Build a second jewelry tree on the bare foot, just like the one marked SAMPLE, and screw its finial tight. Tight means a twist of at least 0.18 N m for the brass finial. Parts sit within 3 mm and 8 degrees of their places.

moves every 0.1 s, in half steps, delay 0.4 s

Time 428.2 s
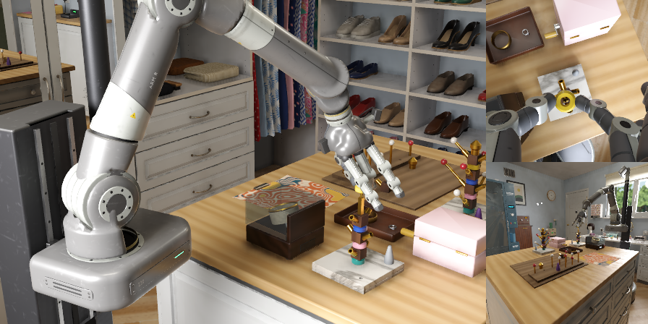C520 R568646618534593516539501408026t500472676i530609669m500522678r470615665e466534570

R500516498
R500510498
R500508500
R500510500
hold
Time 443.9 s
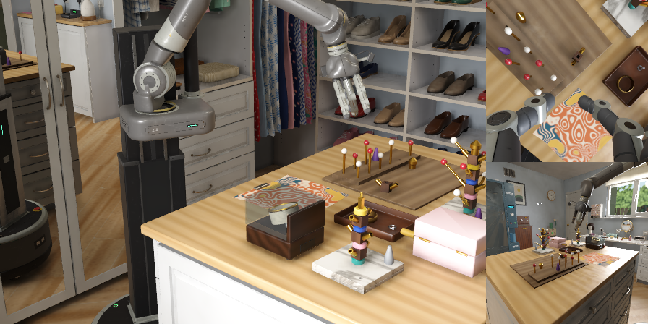C520 R585639757527596493503492400033t500470676i530624657m500527678r470625657e477539786

R512512522492464502500
R512512520492464502500
R512514520492464502500
R512514520492464502500
R512512520490464502500
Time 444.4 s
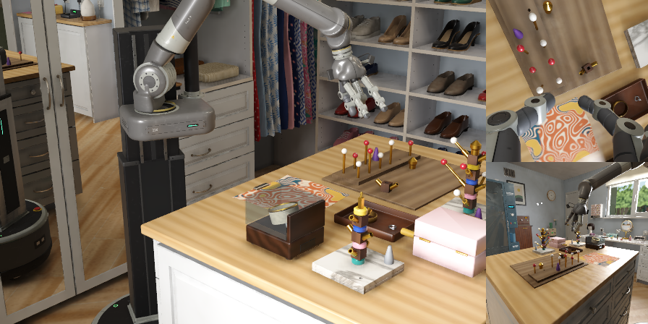C520 R589643763526596495538485409033t500470676i530624657m500527678r470625657e481541784

R512512520492464502500
R512514520492464502500
R512514518492462502500
R510512518492462502500
R512512520492464502500
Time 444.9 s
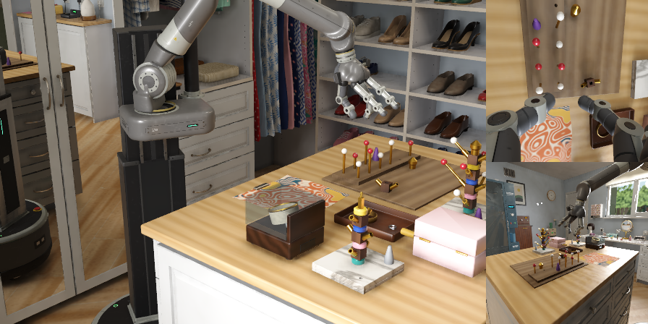C520 R593648769526597496570479432033t500470676i530624657m500527678r470625657e484543783

R512512520492464502500
R512514520492464502500
R510514518492464500500
R510512518492464500500
R510512518492464502500
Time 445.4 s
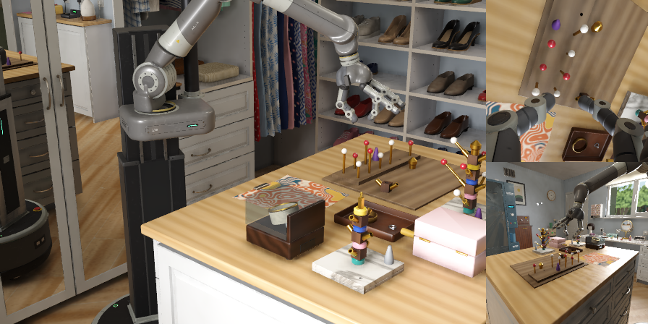C520 R596651775524597497590476463033t500470676i530624657m500527678r470625657e488546782

R512514518492464502500
R512514516492464502500
R510514518494464500500
R512512518494464500500
R512512520492462500500
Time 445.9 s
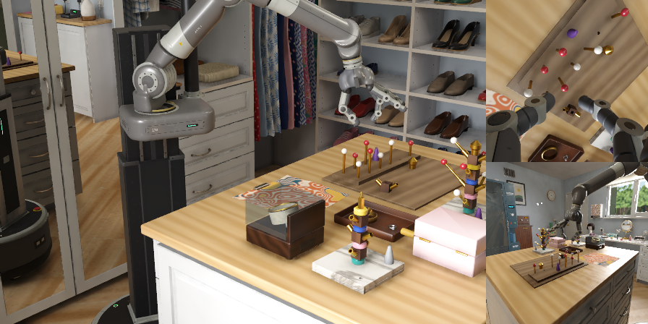C520 R599655779524597498597476495033t500470676i530624657m500527678r470625657e491550781

R512514520492462500500
R512514520492464500500
R510514516492464502500
R510514518494464502500
R512514518494464500500
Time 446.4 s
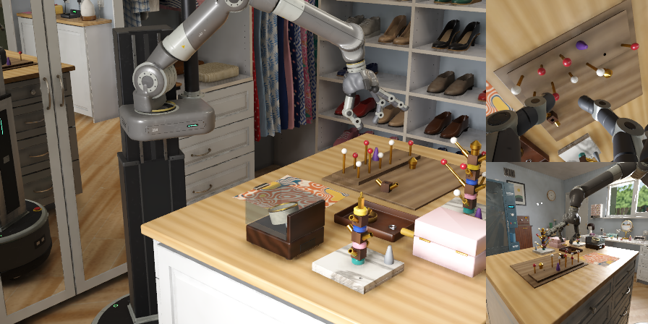C520 R603659785524597500591478535033t500470676i530624657m500527678r470625657e495553779

R510514518492462500500
R510514518492462500500
R512514520494464500500
R512516518494464500500
R512516518494464500500
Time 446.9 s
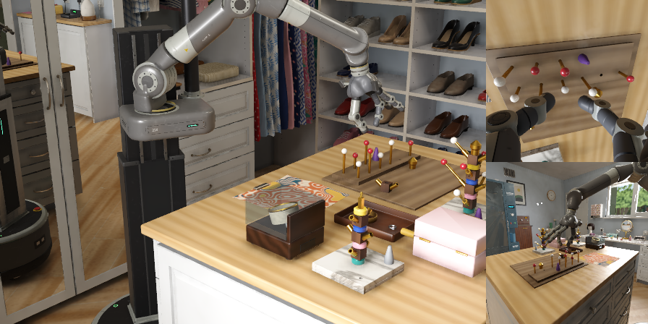C520 R605663790522597501575482564033t500470676i530624657m500527678r470625657e499558778

R512516520492464498500
R510518520492464498500
R510518520494462500500
R512518518494462500500
R512520516494464500500
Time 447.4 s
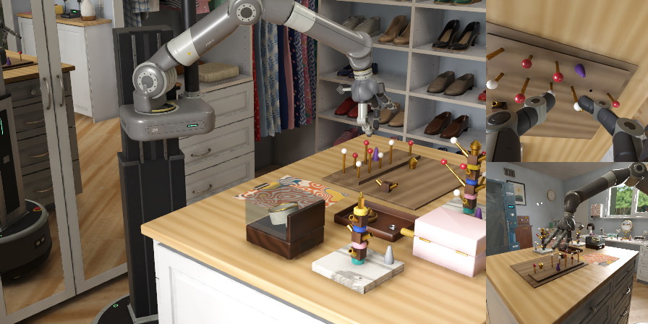C520 R609667795522598502548487587033t500470676i530624657m500527678r470625657e503563778

R512520520494464498500
R510520518494464498500
R510522516494464498500
R510526516494464500500
R506526512494466500500
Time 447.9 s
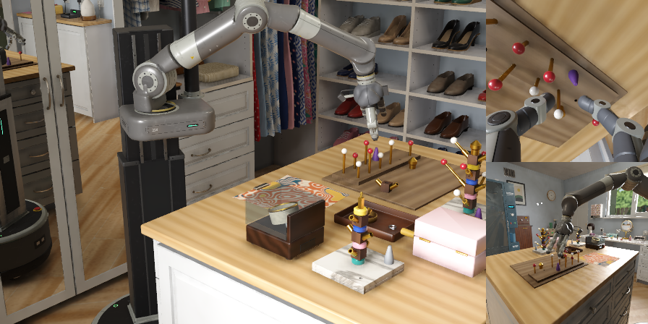C520 R612673801521598504510494599033t500470676i530624657m500527678r470625657e508569778

R504524508494472498500
R502520504496482498500
R500518504500492500500
R500510500500498500500
hold
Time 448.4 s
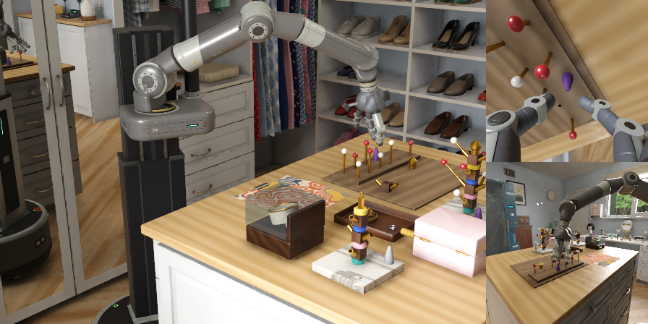C520 R614680804520598504479500598033t500470676i530624657m500527678r470625657e511575778

R498498500
hold
R500502500
R500514500
R500528500
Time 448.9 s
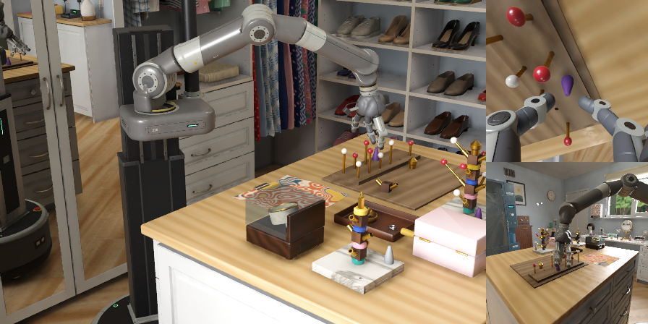C520 R614682804520598505477500597033t500470676i530624657m500527678r470625657e512577778

R500540500
R500544500
R500536500500500498500
R498524500
R498510500
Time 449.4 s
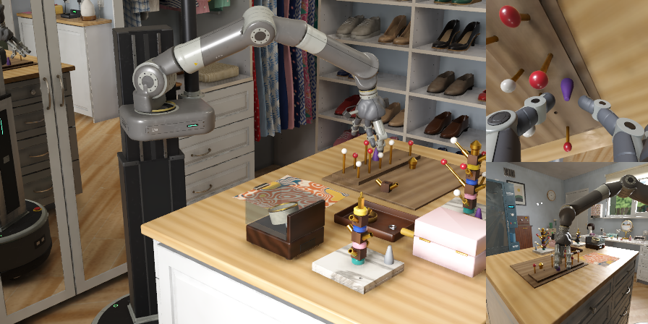C520 R614688805520598505477500597033t500470676i530624657m500527678r470625657e513580778

hold
hold
R500500498t500505500m500496500
Rt500506500m500495500
hold
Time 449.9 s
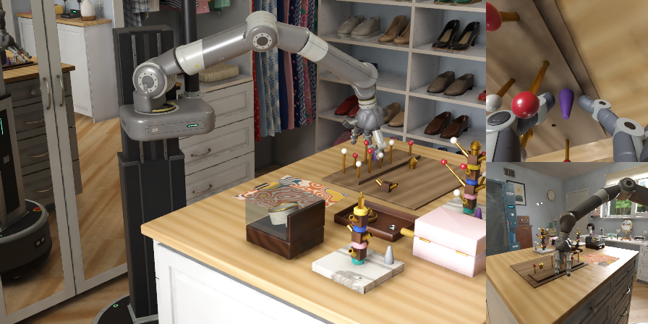C520 R614693805521598505477500597033t500470676i530624657m500527678r470625657e515582778

Rt500506500m500495500
Rt500506500m500495500
Rt500506500m500495500
Rt500501500m500499500
Rt500503498i500498502m500495498r500499501
Rt500506497i500494505m500490496r500495505
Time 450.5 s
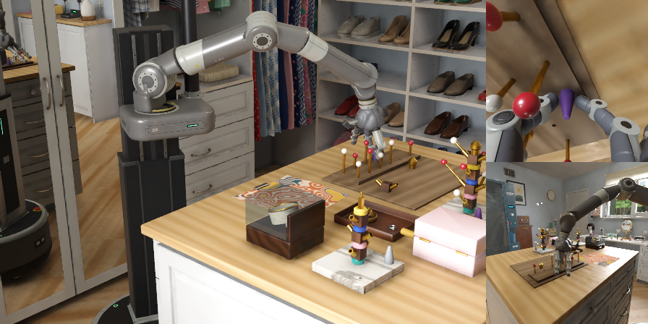C520 R614693805521598505477500597020t500478676i530624657m500521678r470625657e515582778

Rt500507497i500493506m500489496r500493506
R500498500i500492506m500489496r500492507
R500488500t500507498i500492506r500492506
R500476500i500492506r500492506
R498466500i500492505r500492506
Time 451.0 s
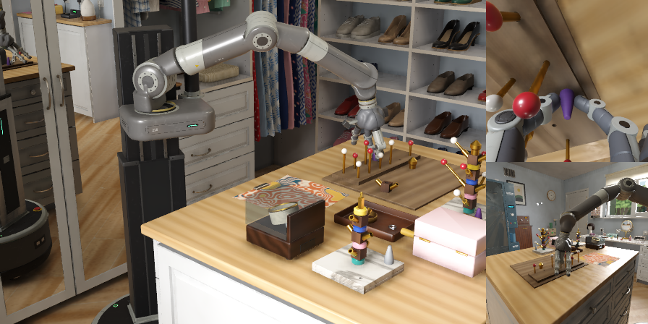C520 R614693805521598505477500597017t500479676i530619661m500519678r470620661e515582778

R498464500i500492505r500492505
R500478500i500492505
R500492502i500492505r500497502
Ri500492505r500495503
Ri500492504r500495503
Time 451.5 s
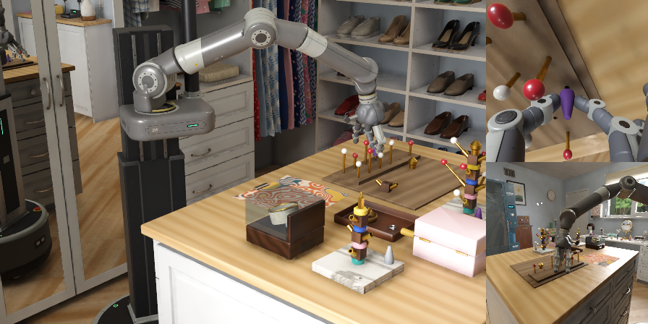C520 R614687804521598505477500597017t500479676i530608669m500519678r470610669e513579778

R498498500i500494503r500497501
R498488506r500499501
R496476518500500502500i500497501r500498501
R490464536500500504500
R486454552500500504500r500501499
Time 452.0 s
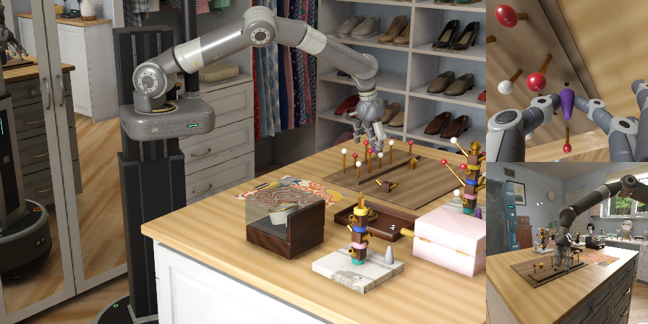C520 R614686805521598505477500597017t500479676i530597675m500519678r470602674e513578778

R484446566498500506500r500500499
R482442574498500506500r500499500
R482442578498498506500
R480444578498500508500r500495502
R482442578498500508500
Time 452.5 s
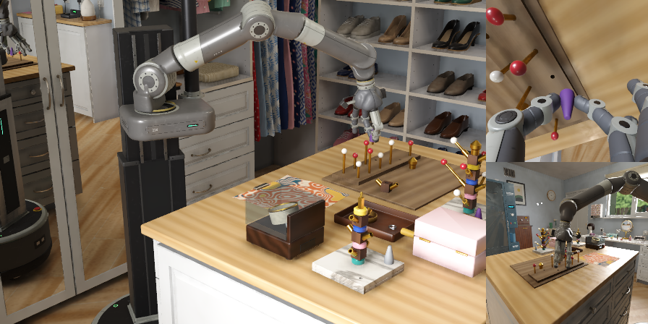C520 R611674818517598504477500597017t500479676i530594676m500519678r470601674e511574784

R482444578498500508500
R480446576498500508500
R482446574498500506500
R484452568500500506500
R486460556500500504500
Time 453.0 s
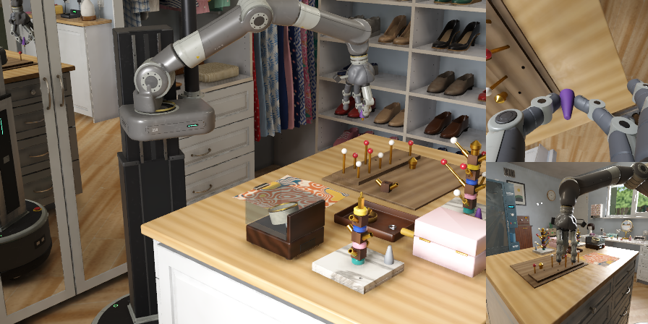C520 R606660837511599503477500597016t500480676i530594676m500519678r470596676e510570797

R490472538500500504500
R494482522
R498494508
hold
hold
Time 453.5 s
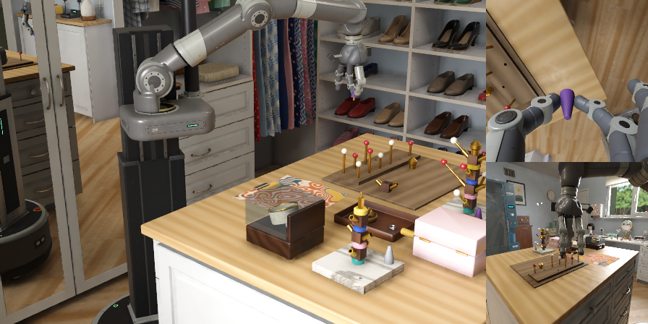C520 R601647854506600502477500597016t500480676i530594676m500519678r470596676e509571809

hold
B498500497
B493500488
B485500474
B477501461
R498498500 B470501449
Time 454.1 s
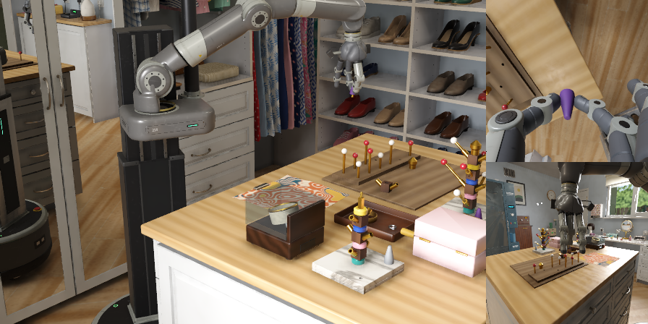C520 R601647855506600502477499597016t500480676i530594676m500519678r470596676e509571809

R500498498 B464502441
B460502434
R500500498 B458503430
B457503427
B457503428
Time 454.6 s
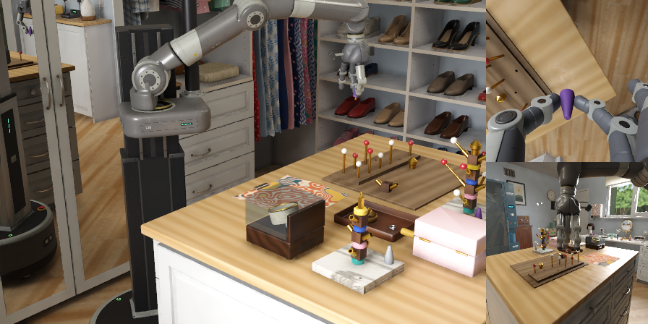C520 R603647841506600501491500600016t500480676i530594676m500519678r470596676e504571809

B459503432
B463502438
B468502446
B473501455
R498500500 B480501468
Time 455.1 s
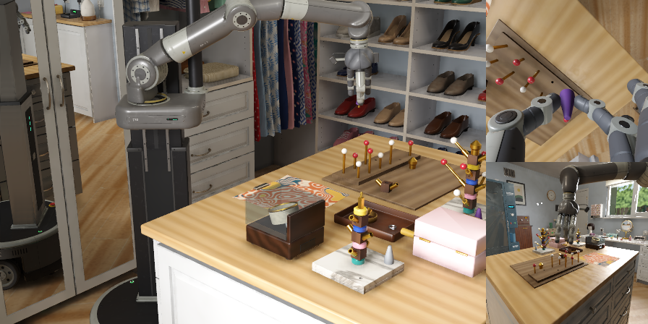C520 R599647811506600499521499598016t500480676i530594676m500519678r470596676e496571809

R500500504 B489501481
R500500502 B497501491
R500500500 B507500491
B517500480
B527500467
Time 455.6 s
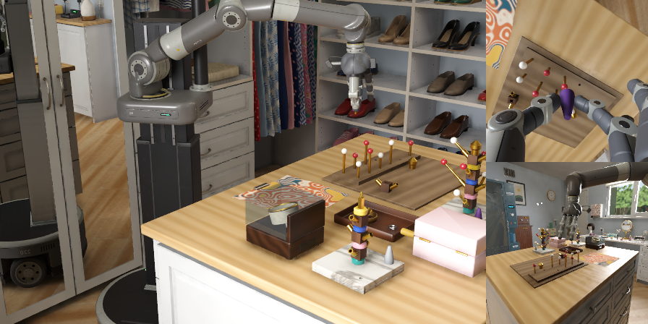C520 R594647797506600498535499594016t500480676i530594676m500519678r470596676e492571810

R496498490500500500500 B536499454
B544498443
R496500496 B551497436
B556497432
R496498498 B560496427
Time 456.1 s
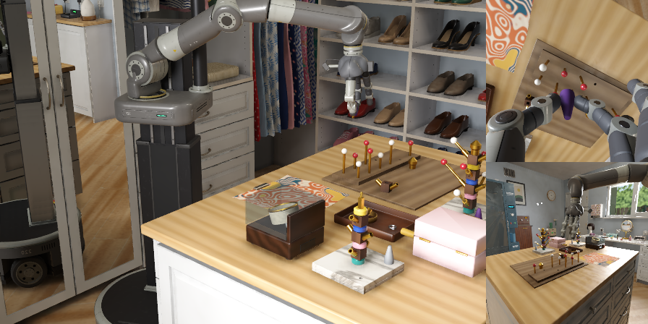C520 R585647771506600497543500590016t500480676i530594676m500519678r470596676e485571794

B562496423
B563495424
B562495425
B558496430
B553496437
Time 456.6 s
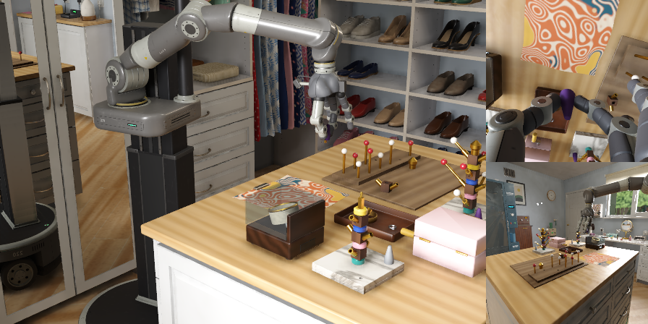C520 R550647709505600496563500578016t500480676i530594676m500519678r470596676e454571750

B547497444
B540498454
R504498504 B532498464
B522499474
B511499487
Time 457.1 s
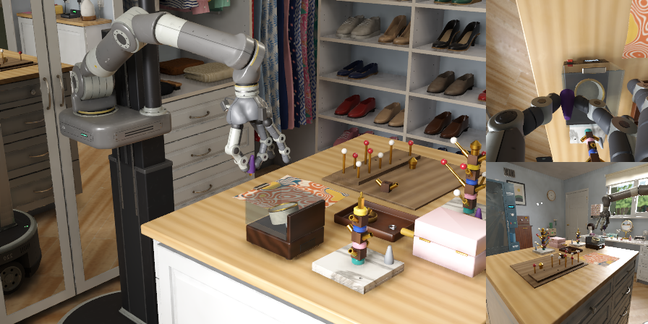C520 R488647646504600495583500556016t500480676i530594676m500519678r470596676e413571716

R508500506 B504499498
B505499506
B510499513
B516499520
B522500527
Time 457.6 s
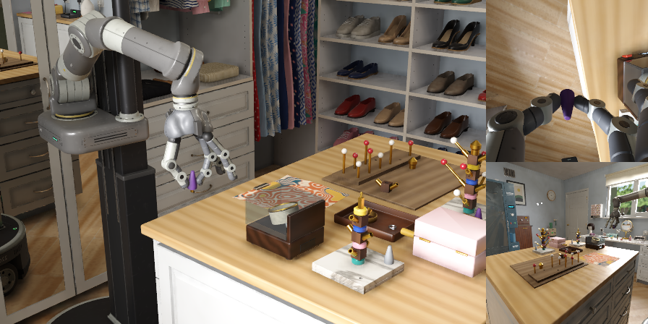C520 R468647632504600495587500549016t500480676i530594676m500519678r470596676e399571708

B528500535
R502498502 B533500541
B537501547
R500500500 B542502554
B547502559
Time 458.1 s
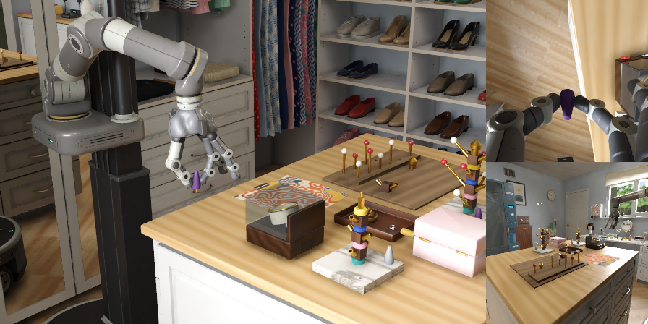C520 R472647633504600495584500555016t500480676i530594676m500519678r470596676e397571704

R500500500 B551503563
B555503568
B559504571
R500500500 B562505575
B565505578
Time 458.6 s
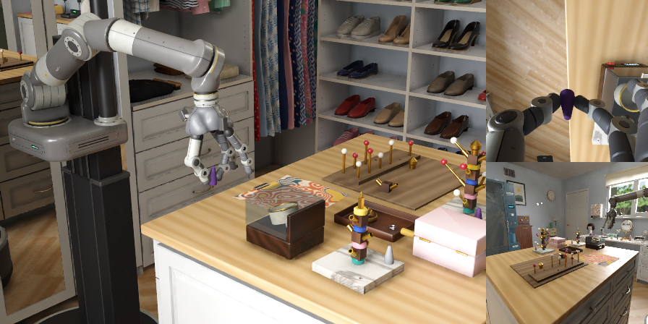C520 R482647639504600495572500569016t500480676i530594676m500519678r470596676e396571694

B567505578
B569506580
B571506582
B572506582
B572506583
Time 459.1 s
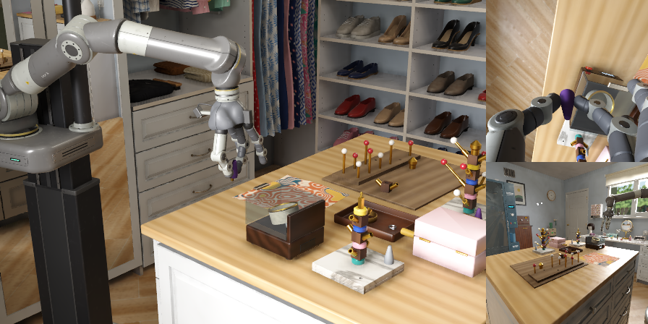C520 R495647652505600497550500586016t500480676i530594676m500519678r470596676e397571681

B572506582
B572506581
R500500500 B571506580
B569506579
B568506577
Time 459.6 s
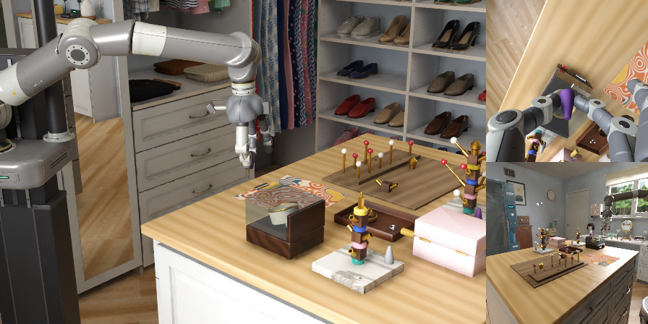C520 R504647670506600499520500598016t500480676i530594676m500519678r470596676e402571666

B566506574
B563505571
B560505566
B557505564
R500500500 B553504559
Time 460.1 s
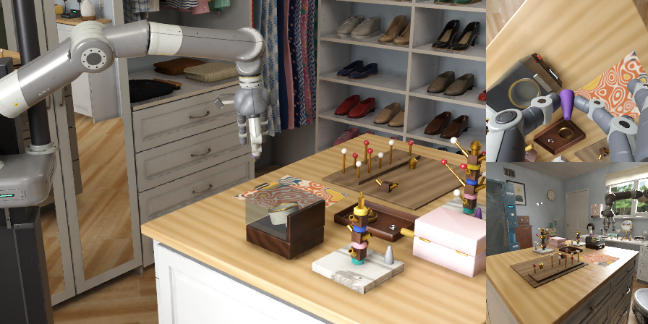C520 R508647691506600501486500599016t500480676i530594676m500519678r470596676e412571654

B549504553
B545503549
B540503543
R500498498 B535502537
B530502530
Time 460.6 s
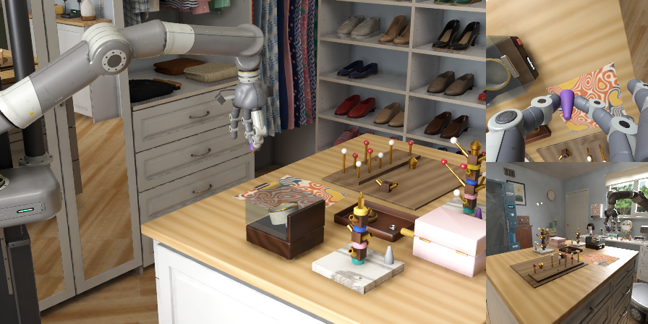C520 R506647705506600502464500593016t500480676i530594676m500519678r470596676e422571647

B525502524
R500500500 B519501517
R500500498 B513501510
B508501507
B504501503
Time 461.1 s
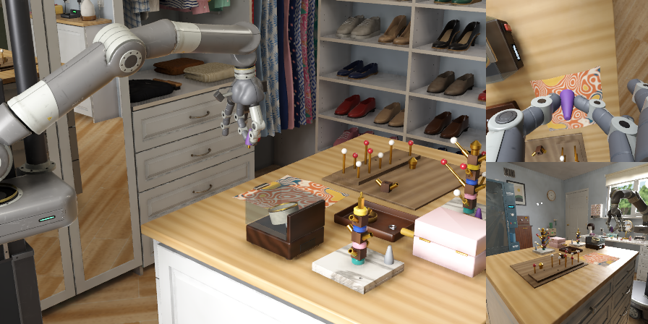C520 R503647715505600503449500586016t500480676i530594676m500519678r470596676e429571644

B506501504
R500500500 B515501511
B525501515
B535501515
B544501517
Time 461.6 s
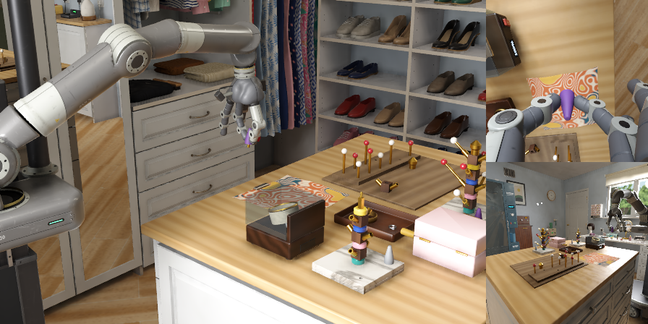C520 R503647715505600503446500584016t500480676i530594676m500519678r470596676e431571642

B551501522
R500500500 B557501526
B561501529
B564501532
B566501534
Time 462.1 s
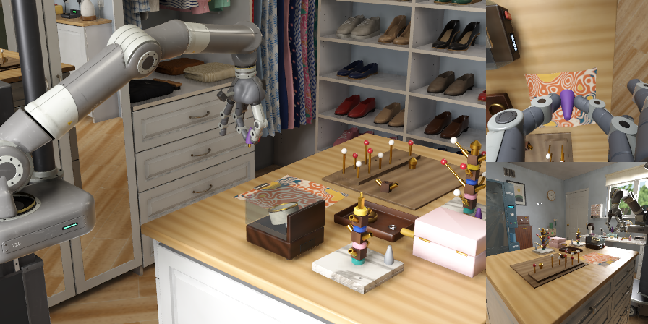C520 R505647715505600504439500579016t500480676i530594676m500519678r470596676e442571635

B566501535
B565501536
B561501535
B556501532
B549500528
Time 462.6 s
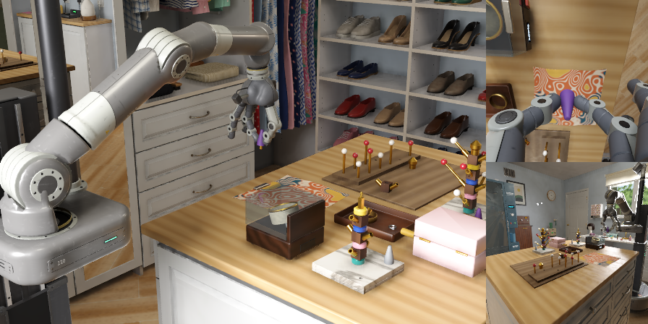C520 R515647710504600505428500569016t500480676i530594676m500519678r470596676e462571622

B541500524
B533500521
B524500516
R500498500 B513500509
R500498498
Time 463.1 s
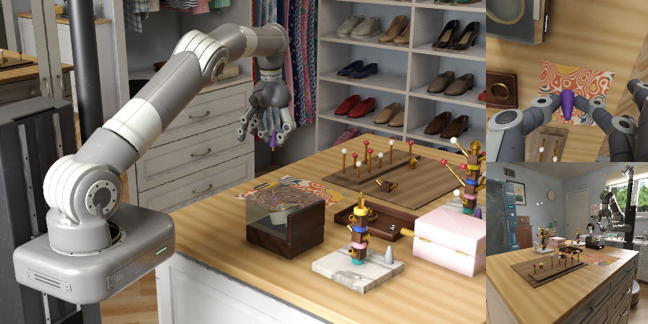C520 R523647707504600505420500560016t500480676i530594676m500519678r470596676e481571613

hold
hold
R500500500
hold
hold
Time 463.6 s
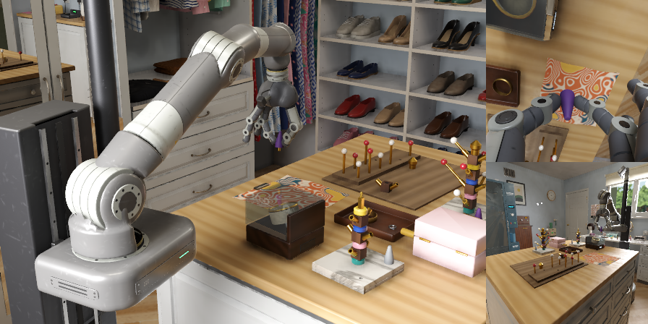C520 R524647707504600505418500558016t500480676i530594676m500519678r470596676e485571611

hold
hold
hold
R500488498500508500500
R500478498502516502500
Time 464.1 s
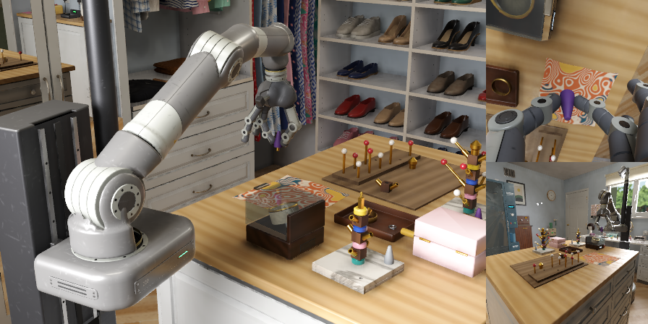C520 R524647707504600505418500557016t500480676i530594676m500519678r470596676e485571612

R500468498502522502500
R502464494500526502500
R502460492500530502500
R502456490502534504500
R504452488502536504500
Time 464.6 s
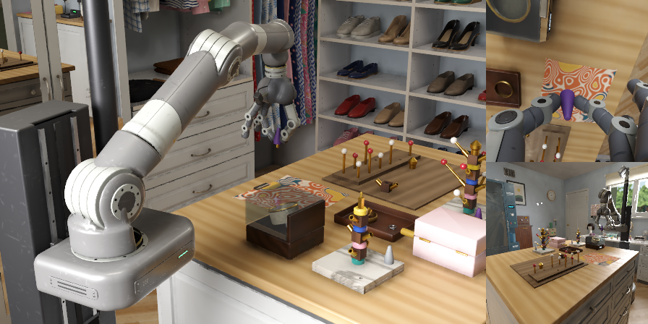C520 R524643707503600506425499566016t500480676i530594676m500519678r470596676e484570612

R506454486502538504500
R504456484502538504500
R506458482500538504500
R506458480500536504500
R506460482502536504500
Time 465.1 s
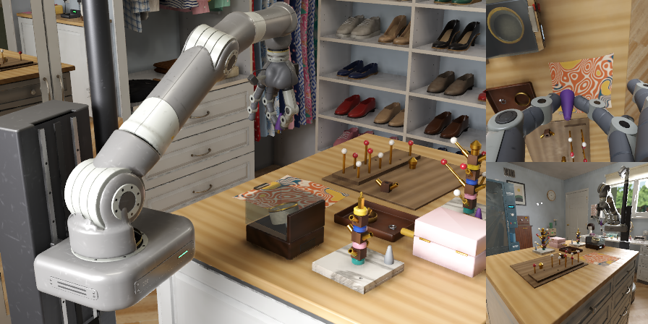C520 R525631704502600506450496587016t500480676i530594676m500519678r470596676e482566610

R508460480502538502500t500506498m500488495r500499501
R508462476500538504500
R508464476500536504500
R510466476500536504500
R510468474500536504500
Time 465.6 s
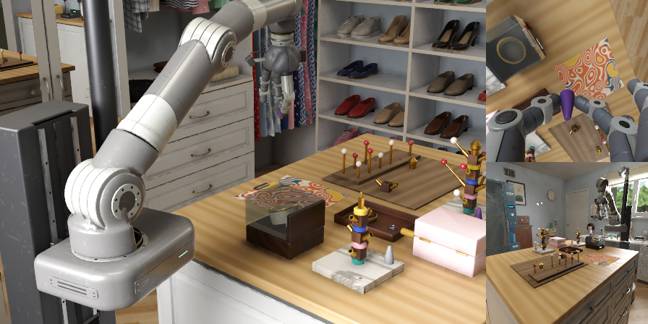C520 R527618698502600507489493599016t500479676i530594676m500519678r470596676e481562607

R510468474500536504500
R508470474500538504500
R510472474502538504500
R510472470502536504500
R512472468500536504500
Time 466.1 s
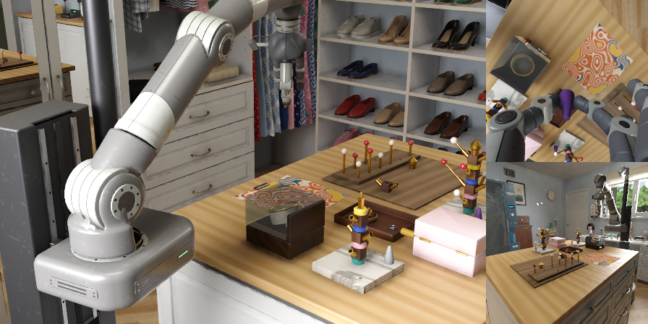C520 R530609692500600507524493597016t500479676i530594676m500519677r470595677e480558603

R512474468500536504500
R512478470500538506500
R512480468500538506500
R512480466500536504500
R512482464500536504500
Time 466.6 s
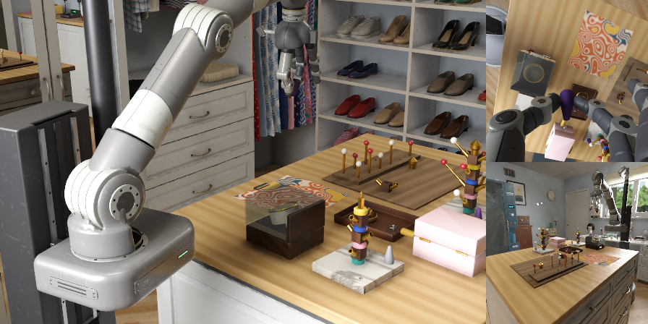C520 R533602685500600509554493584016t500479676i530594676m500519677r470595677e479553598

R512484464500536504500
R514488466500536506500
R514490466500538506500
R514494464500538504500
R512494462500536504500
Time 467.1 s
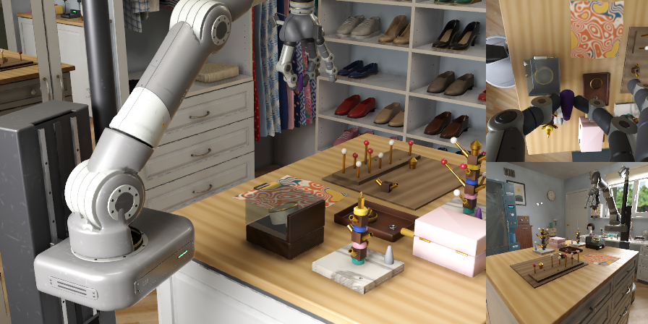C520 R537597674498600510583496556016t500479676i530594676m500519677r470595677e479549592

R514494462500536504500
R516498462498538504500
R514502464498536506500
R512504464500536506500
R514504464500538504500
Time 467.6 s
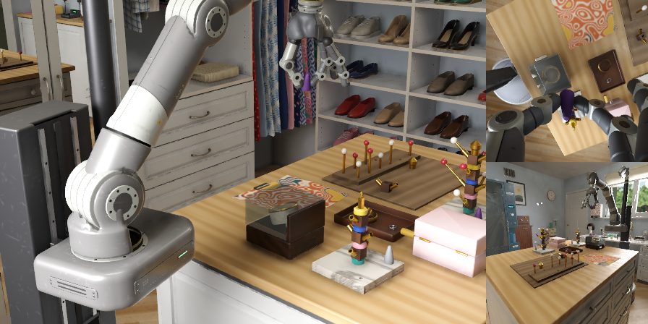C520 R541595665497599510596500527016t500479676i530594676m500519677r470595677e477544586

R514506464500536504500
R514510466500536506500
R514512466498538506500
R512514466498538506500
R512514466500536504500
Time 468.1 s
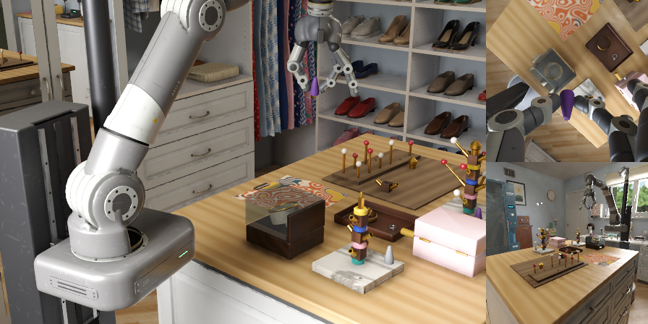C520 R545597655496599511599505487016t500479676i530594676m500519677r470595677e476541581

R512514466500536504500
R512516466498536506500
R512520468498536506500
R514522470498536504500
R512520470500538504500
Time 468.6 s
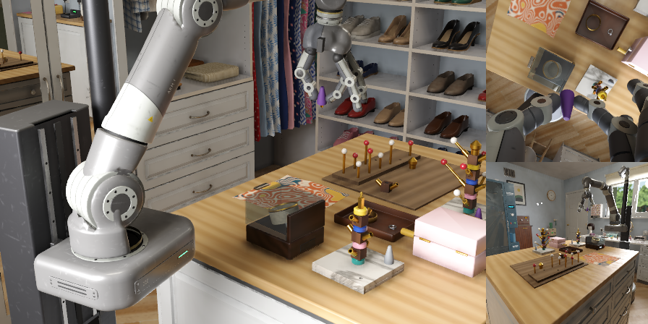C520 R548601646495599512589509456016t500479676i530594676m500519677r470595677e474539577

R510520470500538506500
R510522470498536506500m500489497
R512526472498536506500
R510528472498536506500
R510526472498536506500
